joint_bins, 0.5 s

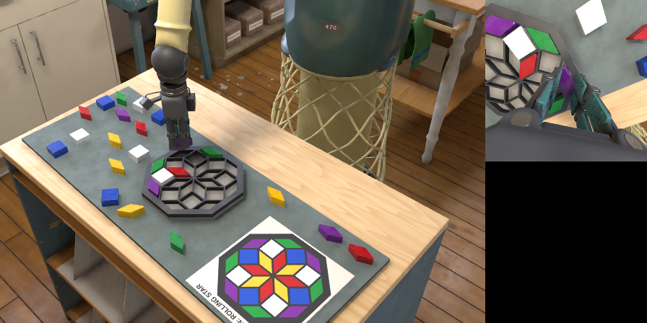R joints 144 8 -3 118 -9 -26 -107, 645 -291 86, -1 1 -100, -95 -32 0, 26. Torso joints 655. Base. Camera 1649 229 987, -71 -25 -66, -32 95 -1

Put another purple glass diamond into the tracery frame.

120 129 129 127 126 135 128 47 128 128 128 128
